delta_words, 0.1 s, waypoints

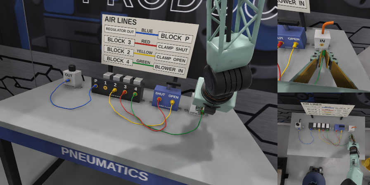R 333 306 618, 29 64 71, 93 -1 -37, 13. Camera 1241, 4 38 92, 99 -11 0

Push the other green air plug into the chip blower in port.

R left 4 down 4 away 3 tipaway 1 ccw 6 tipleft 1 close 13
